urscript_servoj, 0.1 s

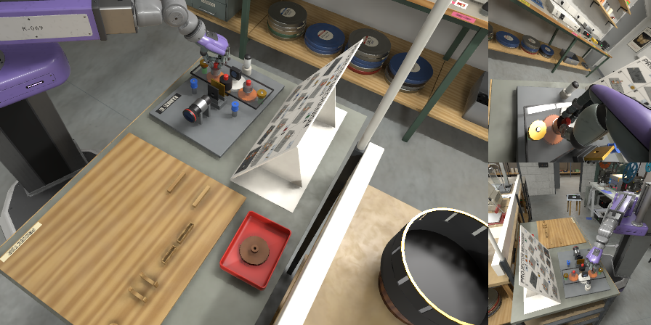R joints -67 88 58 -2 -51 3, 297 602 81, 0 0 -100, 43 90 0, 9, tips 15 34 122, 24 59 122, 6 58 123, -9 31 78, -18 32 70. Torso joints 662. Base. Camera 1033 111 842, -42 37 -83, 59 80 6
servoj([-1.1638, 1.5361, 0.058, -0.0318, -0.8910, 0.0546])
rq_move(230)
set_thumb([0.015, 0.034, 0.122])
set_index([0.024, 0.059, 0.122])
set_middle([0.006, 0.058, 0.123])
set_ring([-0.009, 0.031, 0.078])
set_little([-0.018, 0.032, 0.070])
set_torso([0.662])
set_base([0.000, 0.000, 0.0000])

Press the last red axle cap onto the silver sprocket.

servoj([-1.1630, 1.5400, 0.058, -0.0310, -0.8950, 0.0533])
rq_move(255)
set_thumb([0.016, 0.042, 0.119])
set_index([0.023, 0.054, 0.121])
set_middle([0.006, 0.053, 0.121])
set_ring([-0.009, 0.030, 0.074])
set_little([-0.017, 0.031, 0.066])
set_base([0.000, 0.000, 0.0003])
